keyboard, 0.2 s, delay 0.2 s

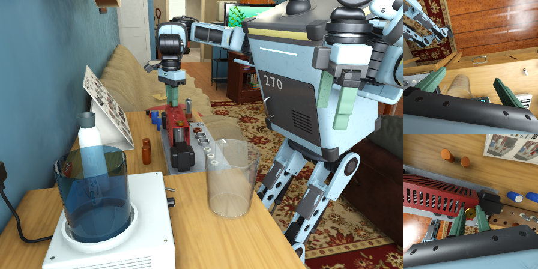R -108 308 1002, 0 100 1, -65 0 76, 24. L 240 164 486, -1 100 0, -15 0 -99, 110. Base. Camera 496, 0 40 92, 100 -1 0

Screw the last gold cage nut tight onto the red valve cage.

R> e23 x8
